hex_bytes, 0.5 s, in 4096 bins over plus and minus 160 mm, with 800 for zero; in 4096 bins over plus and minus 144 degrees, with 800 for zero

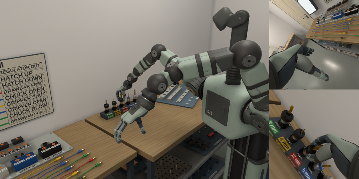R -111 630 1500, 0 100 -1, -80 0 60, 27, tips 12 19 104, 20 60 105, 5 59 105, -9 34 50. L -25 424 688, 0 100 0, 93 0 37, 81, tips 13 10 103, 18 -89 104, 3 -89 105, -11 -90 102. Base. Camera 1579, -1 35 94, 100 3 0

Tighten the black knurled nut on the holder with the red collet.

7F280F8007FF7FAB3FD588057C080980981E80280381E80480080C808800800800800800800000800800800800800800800800800800800800800800800
